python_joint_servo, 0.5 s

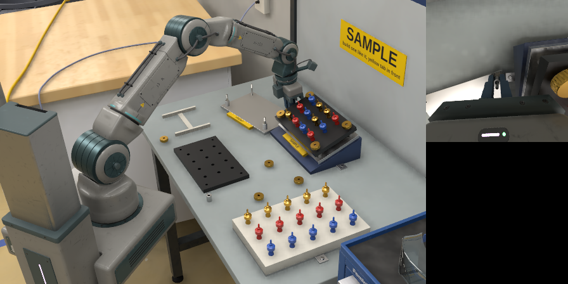R joints 16 51 -12 70 9 53 12, 670 -262 827, 9 -8 -99, -65 -76 0, 12. Torso joints 436. Base. Camera -816 -844 1782, 72 43 -55, 47 -88 -7
arm.servo_j([0.279, 0.897, -0.208, 1.225, 0.162, 0.918, 0.214])
arm.gripper.move(0.012)
torso.move(0.436)
base.move(0.000, 0.000, 0.000)

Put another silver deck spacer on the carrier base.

arm.servo_j([0.279, 0.897, -0.208, 1.226, 0.162, 0.917, 0.214])
arm.gripper.move(0.030)
